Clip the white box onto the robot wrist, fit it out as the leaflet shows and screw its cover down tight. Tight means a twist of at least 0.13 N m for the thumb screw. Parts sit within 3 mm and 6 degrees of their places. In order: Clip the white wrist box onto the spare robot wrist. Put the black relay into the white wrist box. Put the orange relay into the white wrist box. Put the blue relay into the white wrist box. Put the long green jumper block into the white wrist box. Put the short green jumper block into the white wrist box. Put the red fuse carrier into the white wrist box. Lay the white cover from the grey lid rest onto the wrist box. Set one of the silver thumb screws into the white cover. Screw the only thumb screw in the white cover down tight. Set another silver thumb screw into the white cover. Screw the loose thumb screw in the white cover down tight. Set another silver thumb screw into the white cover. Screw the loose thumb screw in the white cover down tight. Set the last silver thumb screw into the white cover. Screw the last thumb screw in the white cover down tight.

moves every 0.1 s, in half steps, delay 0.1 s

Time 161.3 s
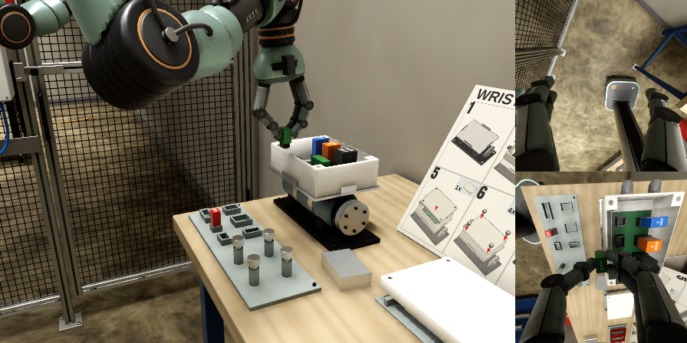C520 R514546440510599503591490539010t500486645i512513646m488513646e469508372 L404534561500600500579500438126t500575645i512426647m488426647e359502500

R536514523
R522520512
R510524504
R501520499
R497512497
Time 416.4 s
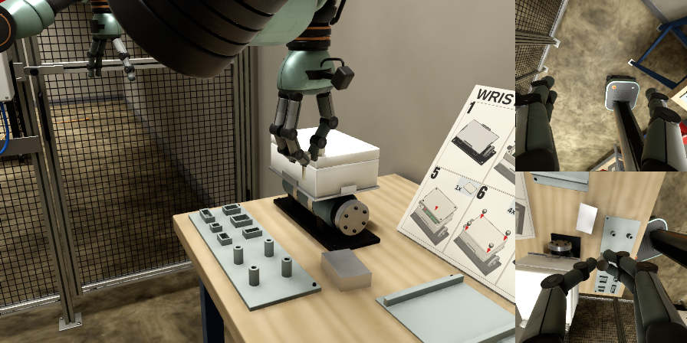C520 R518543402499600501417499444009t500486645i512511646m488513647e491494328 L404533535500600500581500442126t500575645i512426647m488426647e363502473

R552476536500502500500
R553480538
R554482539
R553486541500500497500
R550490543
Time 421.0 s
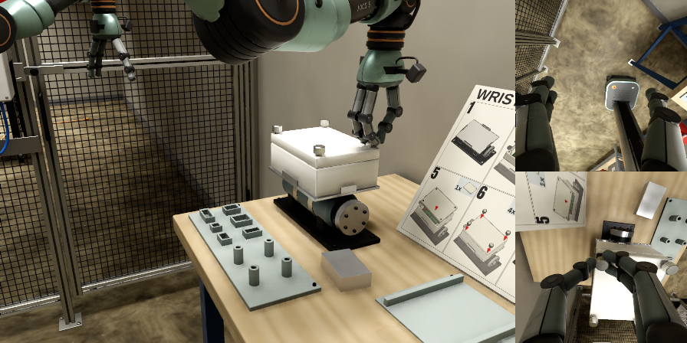C520 R550548432496600500416497445009t500485645i512510646m488512646e496498375 L405534535500600500581500442126t500575645i512426647m488426647e363502472

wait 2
R497498497t500511496i500494498m500490496
Rt500504498i500498499m500496498
R497498497501500499500t500499500i500501500m500501500
R497498497500500497500t500498500i500502500m500502500
R496498499500500497500t500497500i500504500m500503500
R496498499501500496500t500496500i500505500m500504500
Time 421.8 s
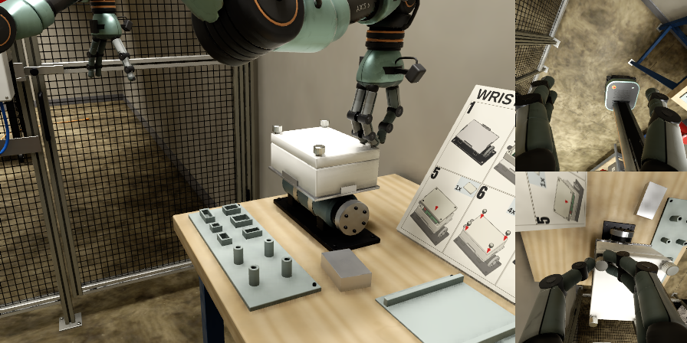C520 R549548432497600500416498445012t500483646i512511646m488514647e495498375 L404534535500600500581500442126t500575645i512426647m488426647e362502472

R496496499
Ri500503500m500503500
Rt500501500i500504500m500502500
Rt500501500
R499498499
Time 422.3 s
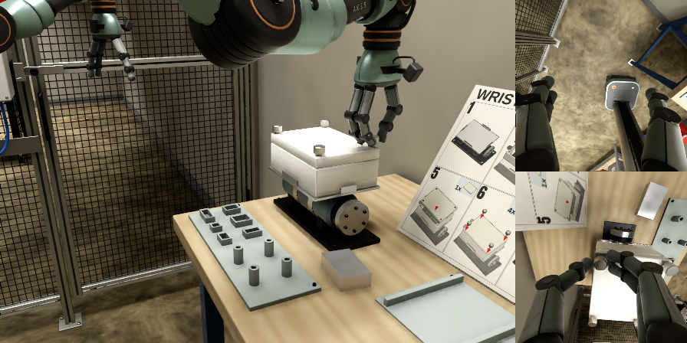C520 R549548432499600501416500445021t500480646i512517646m488518647e495499374 L404534535500600500581500442126t500575645i512426647m488426647e363502472

hold
Rt500504500i500497500m500496500
R497498500t500505500i500496500m500495500
Rt500505500m500495500
R497500500t500499500i500496501m500495500
Ri500496500m500495500
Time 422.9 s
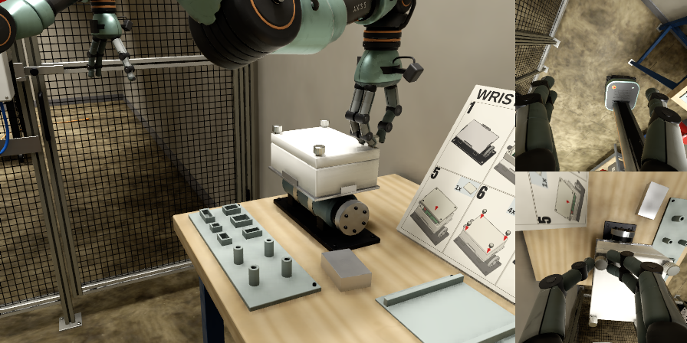C520 R549548432499600501416500445014t500483646i512515646m488514647e495499374 L404534535500600500581500442126t500575645i512426647m488426647e363502473

Ri500496500m500495500
R497496497500506500500i500495500m500500499
R499496499500532500500i500495500m500501500
R500498500500560500500t500504499i500499499m500497499
R497498500500584500500t500509496i500495497m500492497
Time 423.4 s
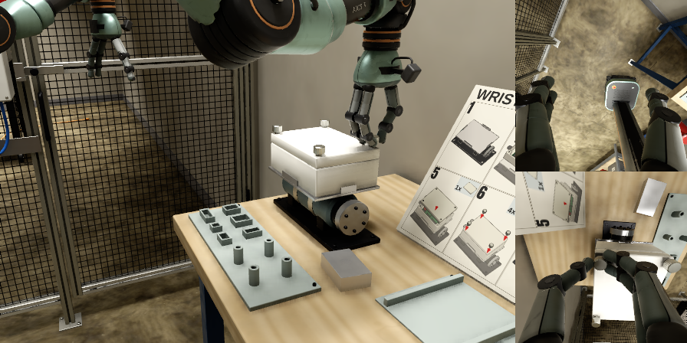C520 R549548432499600501408499460014t500481646i512511647m488513647e495499374 L404534535500600500581500442126t500575645i512426647m488426647e363502473

R497498500500598500500t500514495i500492496m500488496
R497498500500604500500t500512496
R497496500500602500500t500512495i500492496
R497496500500606500500t500510496i500493497m500491497
R499498499500606500500t500512495i500492497m500490496
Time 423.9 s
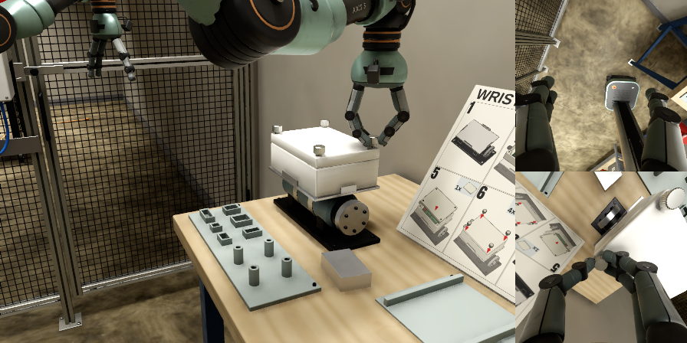C520 R549549433500600501409499541010t500483645i512510646m488510647e495499374 L404534535500600500581500442126t500575645i512426647m488426647e363502473

R499496499500606500500t500510496i500493497m500491496
R499496499500604500500t500512495i500492497m500490496
R499496499500606500500t500513494i500491496m500489495
R499496499500604500500t500514494i500490496m500488495
R497496497500606500500
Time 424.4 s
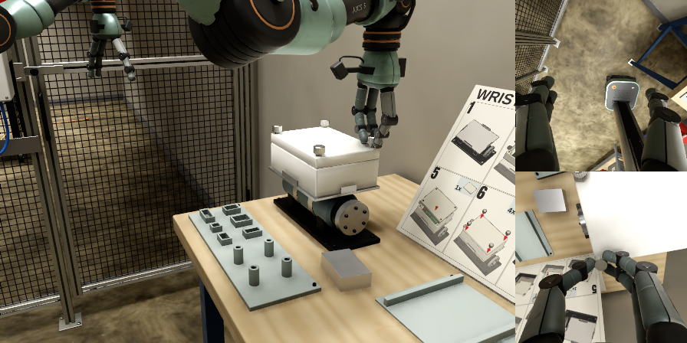C520 R549549433501600501484499599010t500483645i512510646m488510647e495499375 L404534535500600500581500442126t500575645i512426647m488426647e363502473

R497496497500604500500
R499498499500604500500
R497496497500604500500
R497496497500604500500
R499498499500602500500
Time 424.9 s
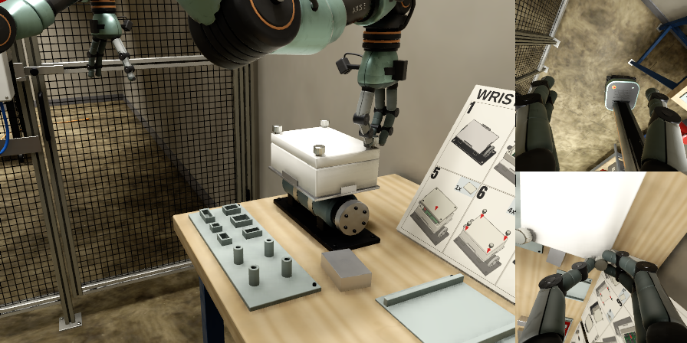C520 R549549433501600500581499559009t500484645i512510646m488510647e495499374 L404534535500600500581500442126t500575645i512426647m488426647e363502472

R499496499500604500500
R499496499500606500500
R499496499500604500500
R496496499500604500500
R496496499500606500500
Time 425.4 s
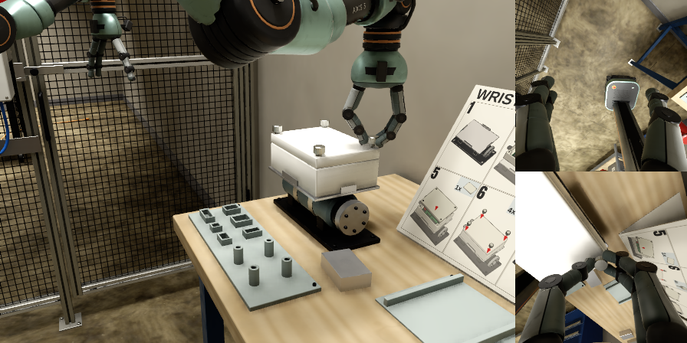C520 R550549433500600499594500465009t500484645i512510646m488510647e495499375 L404534535500600500581500442126t500575645i512426647m488426647e363502472

R499496499500604500500
R497496497500604500500
R496496499500604500500
R496496499500604500500
R496496499500602500500
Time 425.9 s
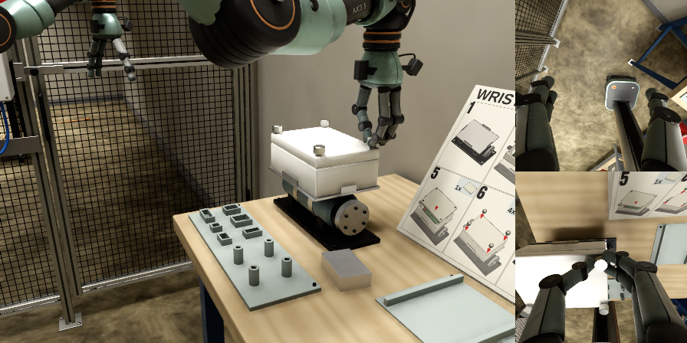C520 R549549432499600499521499402009t500484645i512510646m488510647e495499375 L405534535500600500581500442126t500575645i512426647m488426647e363502472

R496496499500590500500
R496496499500574500500t500512495i500493497m500489495
R496496499500542500500t500510496i500494498m500491496
R496496499501516499500
Rt500512495i500493497m500489495
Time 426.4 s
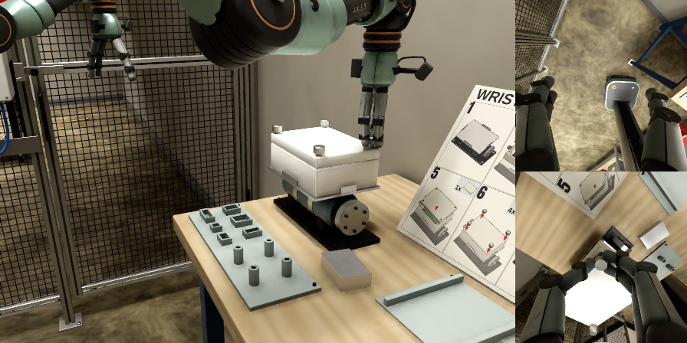C520 R549549432498600500458499409010t500483645i512510646m488510646e495499374 L405534535500600500581500442126t500575645i512426647m488426647e363502472

Rt500510496i500494497m500490496
Rt500507497i500496498m500493497
Rt500502499i500499499m500498499
Rt500499500i500501500m500501500
Rt500498500i500502500m500502500
Rt500497500i500503500m500503500
Rt500496500i500504500m500504500
Rt500496500i500509500m500508500
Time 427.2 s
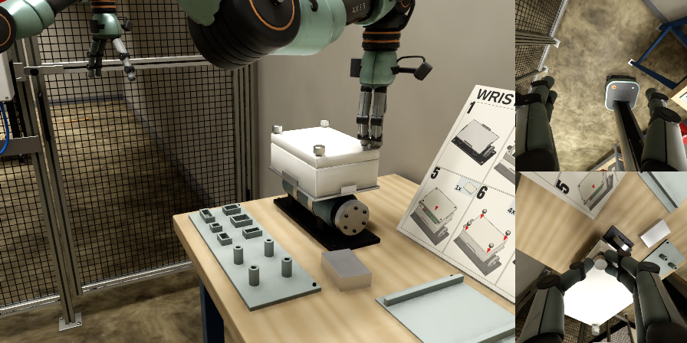C520 R549548432499600501458500409017t500479645i512513646m488513647e495499374 L404534535500600500581500442126t500575645i512426647m488426647e363502472

Rt500499500
Ri500505500
hold
R497498497500494500500
R497498497500468500500
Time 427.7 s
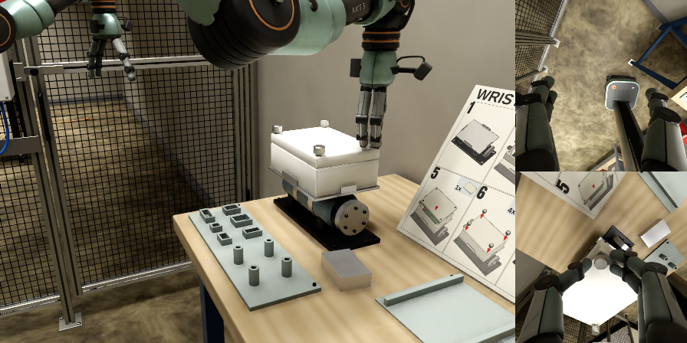C520 R549549432499600501459500409025t500478645i512520646m488520647e495499374 L404534535500600500581500442126t500575645i512426647m488426647e363502473

R500498497500440500500
R500498497500418500500
R499496499499402499500
R499496499499396499500
R499498499500396500500
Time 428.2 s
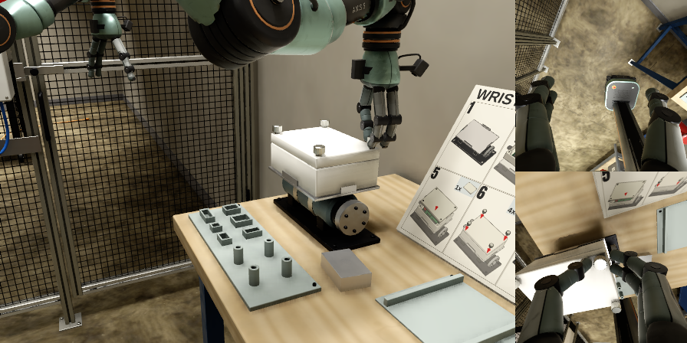C520 R549548432499600499527499404025t500478645i512520646m488520647e495499374 L404534535500600500581500442126t500575645i512426647m488426647e363502473

R499498499500396500500
R497498500500396500500
R497498500500394500500
R499498499500398500500
R499498499500396500500
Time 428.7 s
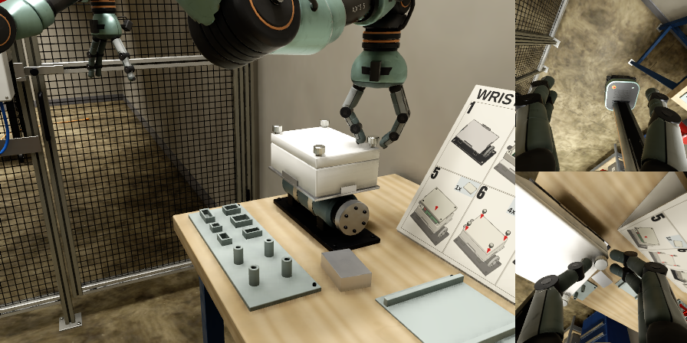C520 R550549433501600499598499479025t500478645i512520646m488520647e495499375 L404534535500600500581500442126t500575645i512426647m488426647e363502473

R499498499500394500500
R499496499500394500500
R499496499500396500500
R497496500500396500500
R497498500500394500500
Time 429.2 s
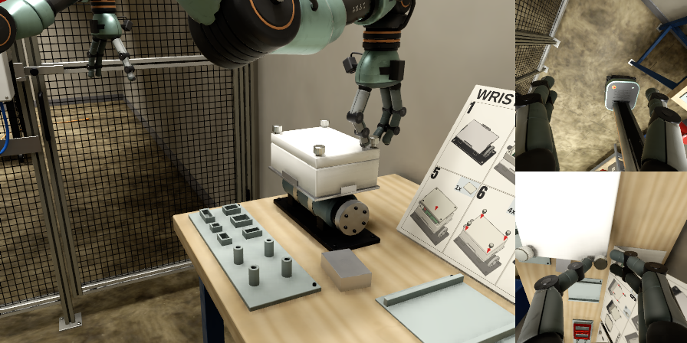C520 R550548433501600499570499571025t500478645i512520646m488520647e495499375 L404534535500600500581500442126t500575645i512426647m488426647e363502472

R497498497500396500500
R497498497500396500500
R497498497500396500500
R499498499500394500500
R499496499500394500500
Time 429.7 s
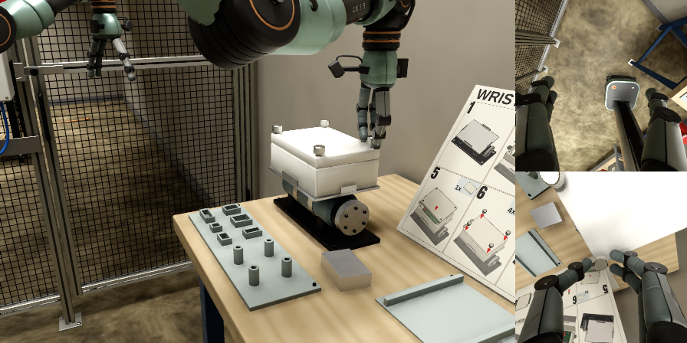C520 R549549433501600501479499598025t500478645i512520646m488520647e495499374 L404534535500600500581500442126t500575645i512426647m488426647e363502472

R499496499500396500500
R497498497500394500500
R497498497500396500500
R499498499500396500500
R499496499500396500500
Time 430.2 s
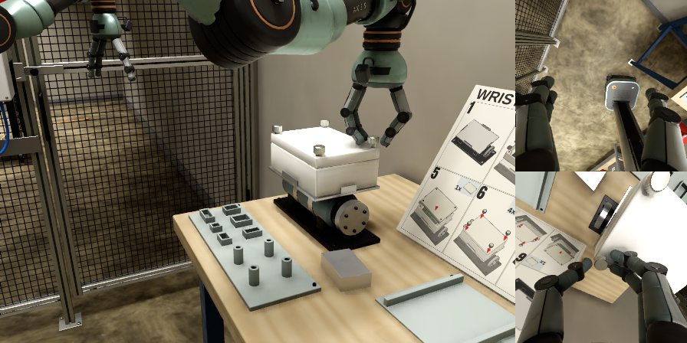C520 R549548433500600501407499536025t500478645i512520646m488520647e495499374 L404534535500600500581500442126t500575645i512426647m488426647e363502473

R497498500501394499500
R497498500501398499500
R499498499499408499500
R499498499499426499500
R499498499500458500500
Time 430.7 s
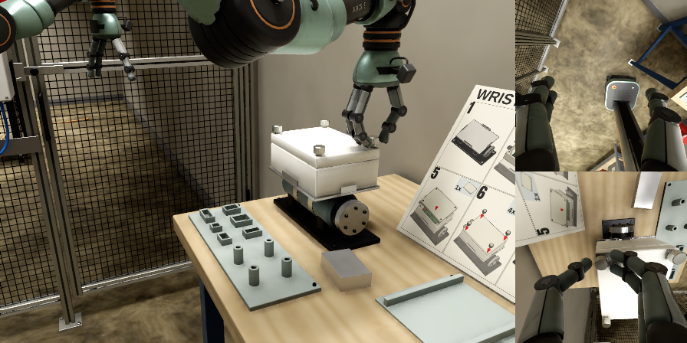C520 R549548432499600500413500450025t500478645i512520646m488520647e495499375 L404534535500600500581500442126t500575645i512426647m488426647e363502472

hold
R497498497500498500500
hold
hold
Rt500504500i500497500m500496500
Ri500496500m500495500
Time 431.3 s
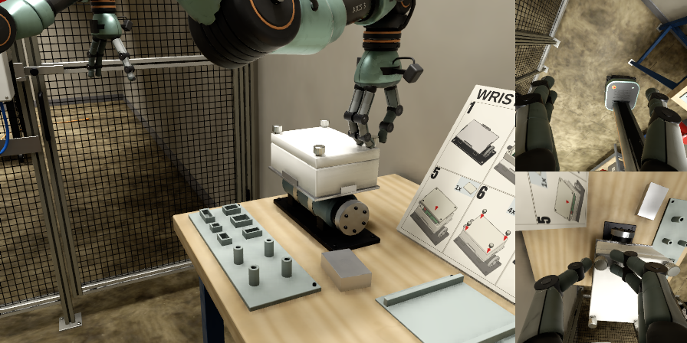C520 R549549432499600500417499445024t500479645i512520646m488520647e495499375 L404534535500600500581500442126t500575645i512426647m488426647e363502472

Rt500505500m500495500
Rt500505500i500496500m500495500
Rt500499500i500496500m500495500
Rt500499500i500496500m500495500
Ri500496501m500495500
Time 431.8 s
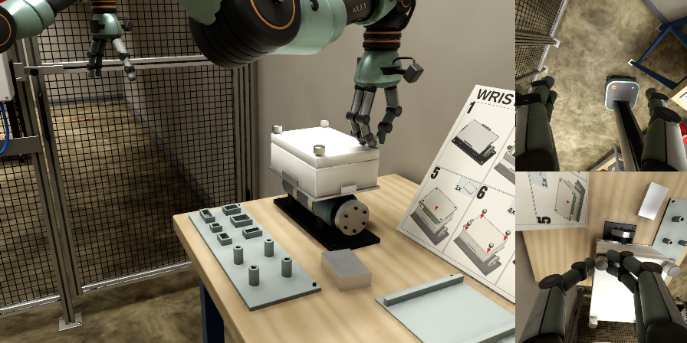C520 R549549432499600500417499445015t500482646i512514646m488513647e495499375 L404534535500600500581500442126t500575645i512426647m488426647e363502472

Ri500496501m500500499
R499496499500506500500i500495500
R499498499500532500500i500494500
R499498499501560499500t500501500i500498499m500499500
R497498500501584499500t500506498i500496498m500495499
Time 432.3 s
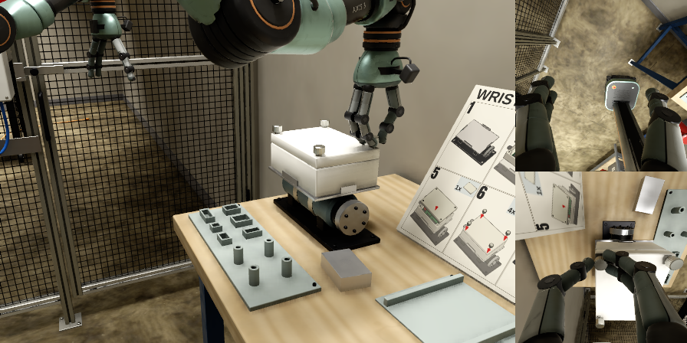C520 R549549432499600501406500467013t500481646i512510647m488513646e495499374 L404534535500600500581500442126t500575645i512426647m488426647e363502473

R497498500500596500500t500509497i500494497m500492498
R497498500500604500500t500512495i500492496m500490496
R499496501500604500500t500512495i500491496m500490496
R499496501500604500500t500513494i500490495m500489495
R499496501500606500500t500514494i500489495m500488495
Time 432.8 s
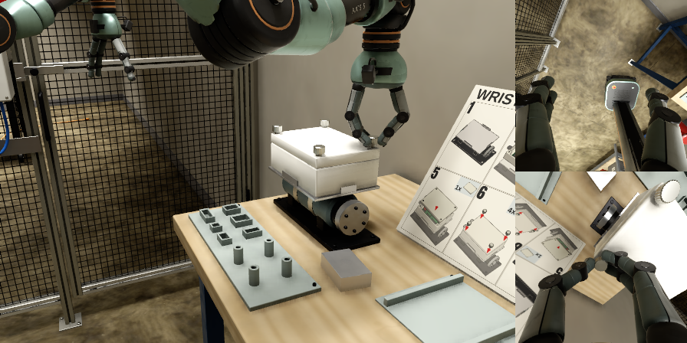C520 R549549433500600501418500558009t500484645i512508646m488512646e495499375 L404534535500600500581500442126t500575645i512426647m488426647e363502473

R500496500501606499500
R500496500501606499500
R500496500500604500500
R500496497500602500500
R500496497500602500500
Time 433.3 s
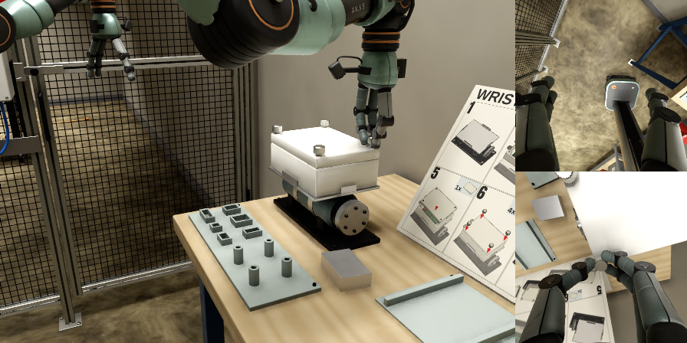C520 R549549433501600500504500600009t500484645i512508646m488512646e495499375 L404534535500600500581500442126t500575645i512426647m488426647e363502473

R500496497500606500500
R500496497500604500500
R500496497500604500500
R499496496500606500500
R499496496500606500500
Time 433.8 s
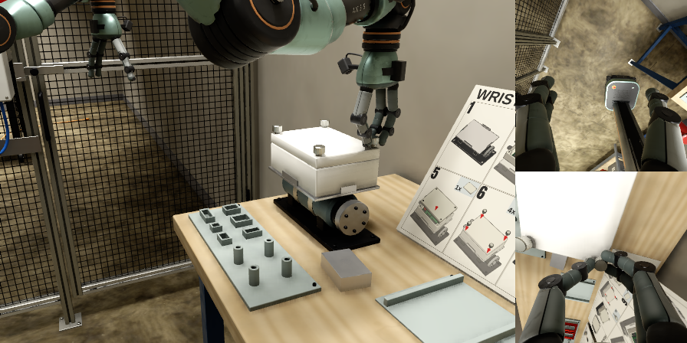C520 R549549433501600500586500551009t500484645i512508646m488512646e495499375 L404534535500600500581500442126t500575645i512426647m488426647e363502473

R499496496500604500500
R497496494500606500500
R497496494500606500500
R496496496500604500500
R496496496500604500500
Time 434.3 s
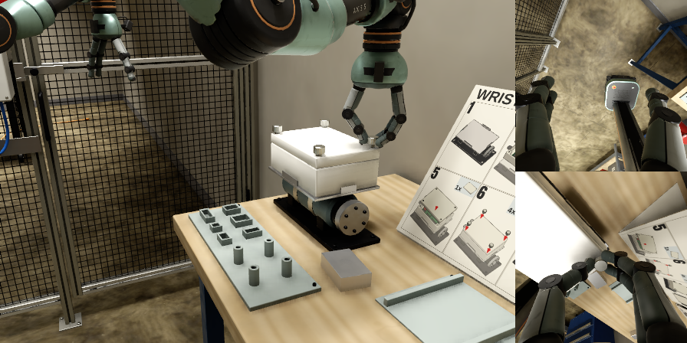C520 R550549433500600499589500455009t500484645i512508646m488512646e495499374 L405534535500600500581500442126t500575645i512426647m488426647e362502472

R496496496499606501500
R496496496499606501500
R494496497500604500500
R494496497500604500500
R494496497500600500500
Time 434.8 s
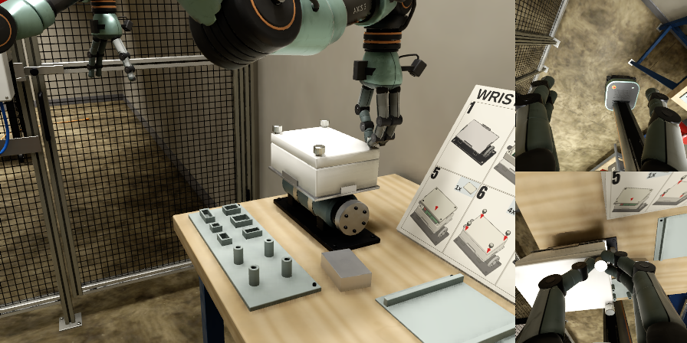C520 R550549432499600500510500401009t500484645i512508646m488512646e495499374 L405534535500600500581500442126t500575645i512426647m488426647e362502472

R496496499500590500500
R496496499500574500500
R496496499500542500500t500512496i500492497m500489496
R496496499500516500500t500509497i500494498m500491497
hold
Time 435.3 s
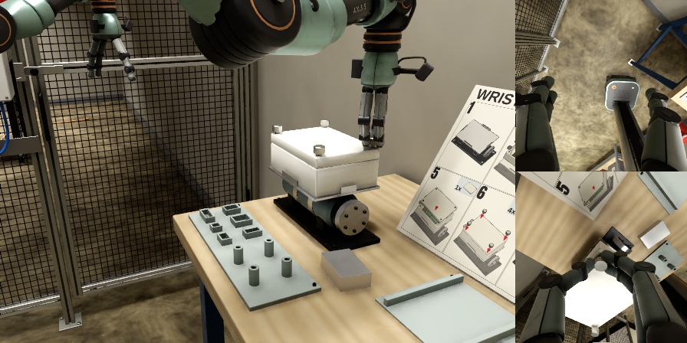C520 R549549432499600500457499410009t500484645i512508646m488512646e495499374 L404534535500600500581500442126t500575645i512426647m488426647e362502472

Rt500510496
Rt500508497i500495498m500493497
Rt500503499i500498499m500498499
Rt500499500i500501500m500501500
Rt500498500i500502500m500502500
Rt500497500i500503500m500503500
Rt500496500i500505500m500504500
Rt500495500i500512500m500507500
Rt500498500i500512500
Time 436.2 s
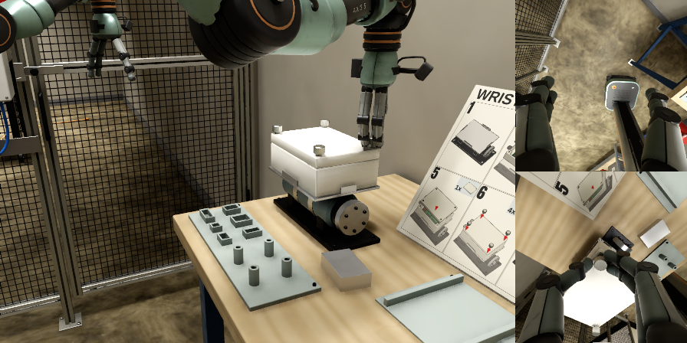C520 R549549432499600500457499410020t500478645i512514646m488517647e495499374 L404534535500600500581500442126t500575645i512426647m488426647e363502472

Rt500501500i500508500
Rt500501500i500502500
R499498499500494500500t500501500
R499498499500468500500
R499496499500440500500
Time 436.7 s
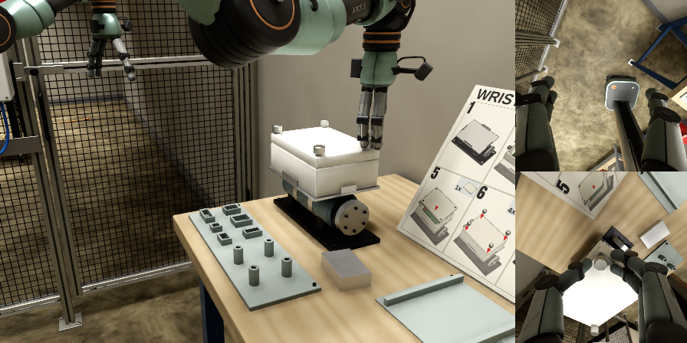C520 R549549432499600500467499406025t500478645i512521646m488521647e495499375 L404534535500600500581500442126t500575645i512426647m488426647e363502473

R497496500500416500500
R499498499500402500500
R499498499501398499500
R499496499501398499500
R497498497500396500500
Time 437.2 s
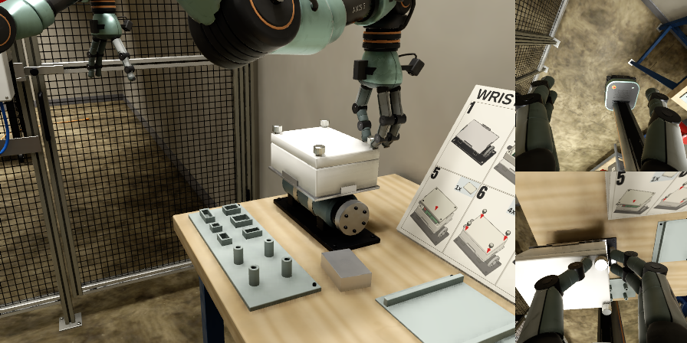C520 R550549432500600499553500415025t500478645i512521646m488521647e495499374 L404534535500600500581500442126t500575645i512426647m488426647e363502473

R497498497500394500500
R499498499500392500500
R499498499500396500500
R497498500500396500500
R496496499500396500500
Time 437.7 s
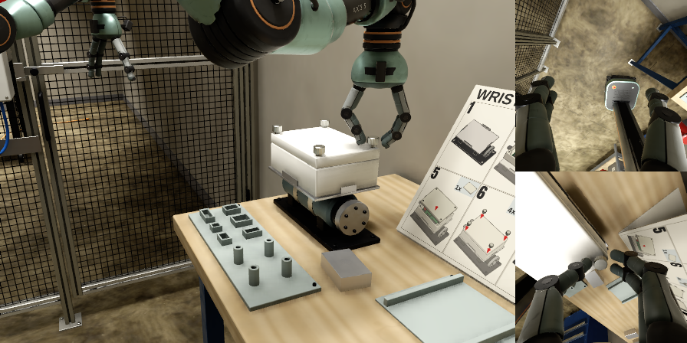C520 R550549433500600499600500499025t500478645i512521646m488521647e495499375 L404534535500600500581500442126t500575645i512426647m488426647e363502473

R496496499500396500500
R499498499500396500500
R499498499500394500500
R499498499500396500500
R497498497500396500500
